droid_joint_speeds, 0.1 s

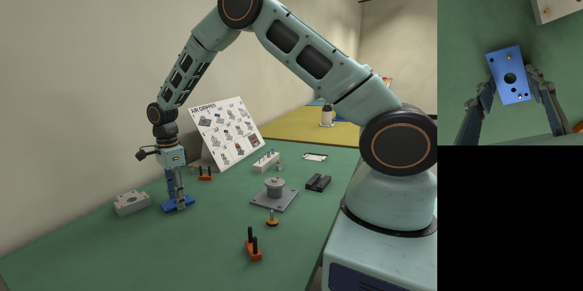R joints -6 41 -2 93 1 47 -65, 566 44 23, -1 0 -100, 93 -36 0, 53. Torso joints 355. Base. Camera 36 484 400, 59 -75 -30, -80 -59 -8

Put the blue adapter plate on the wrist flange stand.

[0.01, -0.13, 0.01, -0.08, -0.01, 0.22, 0.01, 0.68, 0.000, 0.000, 0.000, 0.00]
